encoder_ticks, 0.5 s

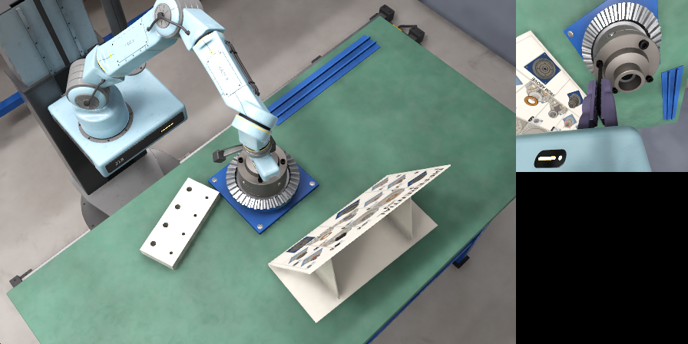R joints -50 44 -60 82 -114 -91 119, 595 159 191, 0 0 -100, -97 25 0, 5. Torso joints 489. Base. Camera 1176 -290 1453, -39 30 -87, 66 75 -4
1482,2547,1363,2977,746,1008,3407,5,489,0,0,2048

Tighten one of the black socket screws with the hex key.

1523,2514,1447,2971,672,1041,2831,0,489,0,0,2048
